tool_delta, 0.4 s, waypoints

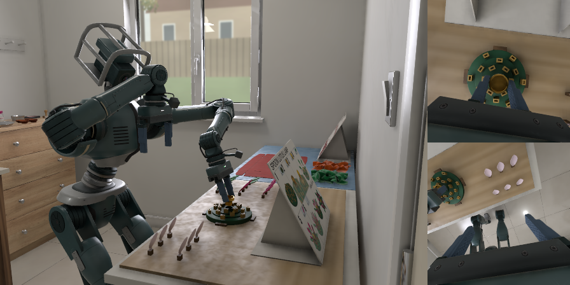R -174 201 1111, 0 100 0, -48 0 -88, 110. L 50 415 1269, 31 94 -15, -46 0 -89, 39. Base. Camera 496, 0 17 99, 100 0 0

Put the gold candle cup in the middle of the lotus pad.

R500500500 L497500512500500500494 B500500500
